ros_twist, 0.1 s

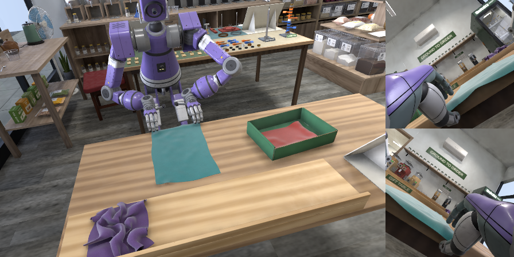R 462 -99 2, 76 0 -64, 64 0 76, 38, tips 15 20 124, 21 73 125, 4 73 125, -13 72 121. L 462 103 3, 76 0 -65, -65 0 -76, 36, tips 15 -22 124, 21 -72 125, 4 -72 125, -12 -72 122. Base. Camera 1446 -86 658, -81 14 -57, 22 97 -7

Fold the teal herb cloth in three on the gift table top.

right_twist: {linear: {x: -0.007, y: 0.000, z: 0.013}, angular: {x: 0.00, y: 0.00, z: 0.00}}
right_gripper: {position: 0.032}
right_thumb: {thumb_x: 0.002, thumb_y: 0.043, thumb_z: -0.001}
right_index: {index_x: 0.000, index_y: -0.043, index_z: 0.000}
right_middle: {middle_x: 0.002, middle_y: -0.048, middle_z: 0.000}
right_ring: {ring_x: 0.000, ring_y: -0.052, ring_z: 0.000}
left_twist: {linear: {x: -0.005, y: -0.001, z: 0.019}, angular: {x: 0.00, y: 0.00, z: 0.00}}
left_gripper: {position: 0.031}
left_thumb: {thumb_x: 0.001, thumb_y: -0.047, thumb_z: -0.002}
left_index: {index_x: 0.000, index_y: 0.046, index_z: 0.006}
left_middle: {middle_x: 0.002, middle_y: 0.044, middle_z: -0.002}
left_ring: {ring_x: 0.000, ring_y: 0.052, ring_z: 0.000}
cmd_vel: {linear: {x: 0.000, y: 0.000}, angular: {z: 0.00}}
